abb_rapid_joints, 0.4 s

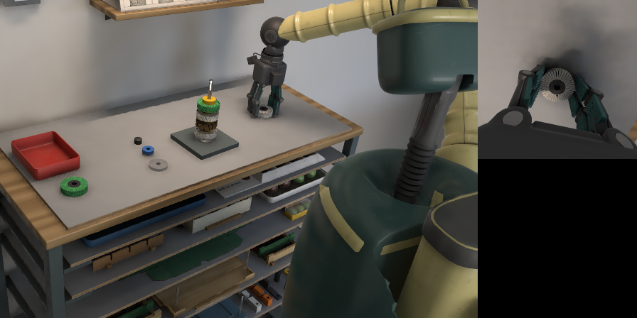R joints 137 26 35 96 -47 -64 39, 779 -175 30, 0 0 -100, 0 -100 0, 56. Torso joints 454. Camera -475 658 756, 73 -45 -52, -46 -88 12
MoveAbsJ [136.9,26.1,35.4,96.0,-46.9,-64.0,38.8], vmax, fine, tool0;
g_MoveTo 55.5;
Set_torso [454.4];

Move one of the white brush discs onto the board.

MoveAbsJ [136.9,26.2,35.4,96.0,-46.9,-64.0,38.8], vmax, fine, tool0;
g_MoveTo 73.7;
